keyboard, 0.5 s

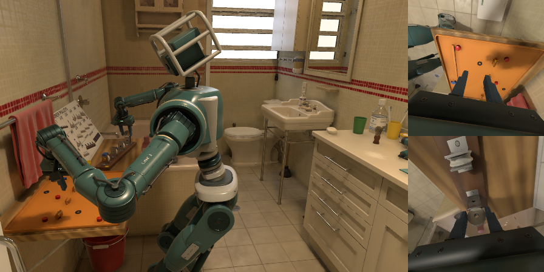R -455 502 1621, 4 94 34, -99 0 12, 39. L -431 444 838, -1 93 36, -100 0 -4, 36. Base. Camera 590, 0 30 95, 100 -2 0

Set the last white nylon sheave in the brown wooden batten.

R> a1 f29 s8 i13 l2 x5
